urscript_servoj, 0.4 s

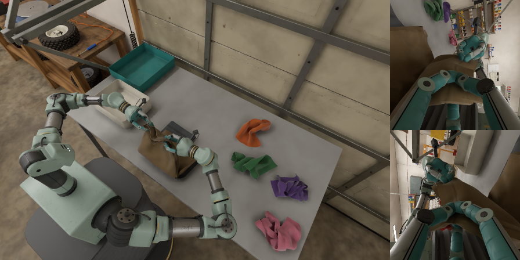R joints 56 51 -57 111 -62 53 -57, 450 -58 1041, -1 98 -21, -30 -20 -93, 1, tips 0 -5 148, 6 2 147, -10 11 147. L joints 73 55 -81 110 -41 42 -69, 460 62 1040, 2 -98 -22, 31 -20 93, 1, tips 0 5 147, 6 1 147, -8 -10 149. Torso joints 345. Base. Camera 66 -499 1959, 46 33 -83, 58 -82 0
servoj([0.9809, 0.8959, -0.9985, 1.9328, -1.0785, 0.9207, -0.9874]) # right
rq_move(253) # right
set_thumb([0.000, -0.005, 0.148]) # right
set_index([0.006, 0.002, 0.147]) # right
set_middle([-0.010, 0.011, 0.147]) # right
servoj([1.2795, 0.9631, -1.4177, 1.9155, -0.7114, 0.7340, -1.1980]) # left
rq_move(254) # left
set_thumb([0.000, 0.005, 0.147]) # left
set_index([0.006, 0.001, 0.147]) # left
set_middle([-0.008, -0.010, 0.149]) # left
set_torso([0.345])
set_base([0.000, 0.000, 0.0000])

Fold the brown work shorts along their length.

servoj([1.0501, 0.8658, -1.0582, 1.8326, -1.0752, 0.9568, -0.7824]) # right
rq_move(255) # right
set_thumb([0.000, 0.008, 0.140]) # right
set_index([-0.009, -0.005, 0.138]) # right
set_middle([0.003, -0.002, 0.139]) # right
servoj([1.3435, 0.9132, -1.4834, 1.7976, -0.6897, 0.7960, -1.0138]) # left
rq_move(252) # left
set_thumb([0.000, -0.007, 0.141]) # left
set_index([-0.009, 0.005, 0.138]) # left
set_middle([0.009, 0.005, 0.138]) # left
